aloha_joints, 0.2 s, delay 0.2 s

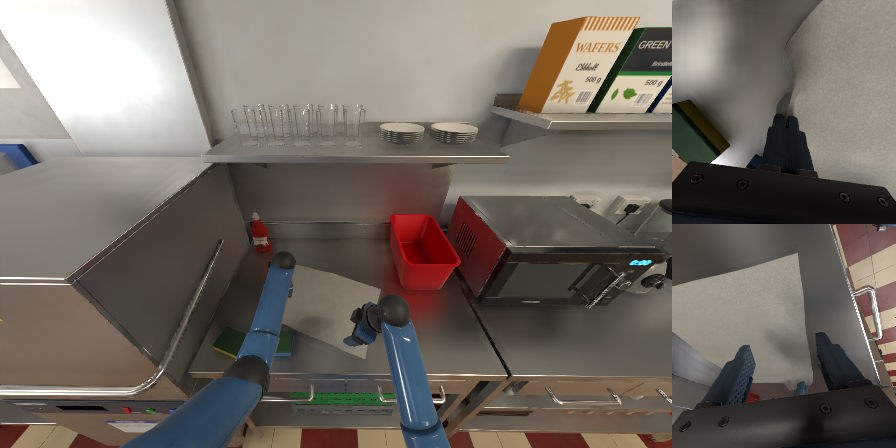R joints -14 8 120 17 -104 -47, 497 -49 111, 30 36 -88, -90 40 -15, 70. L joints -4 35 70 -17 -108 -161, 621 235 45, -4 28 -96, 32 -91 -27, 3. Torso joints 730. Camera 118 1 774, 82 1 -58, 1 -100 0
[-0.077, 0.602, 1.221, -0.288, -1.879, -2.810, 0.03, -0.241, 0.141, 2.098, 0.290, -1.823, -0.815, 0.75, 0.730]

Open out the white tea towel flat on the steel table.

[-0.042, 0.572, 1.234, -0.245, -1.852, -2.867, 0.30, -0.240, 0.141, 2.098, 0.290, -1.823, -0.815, 0.75, 0.730]
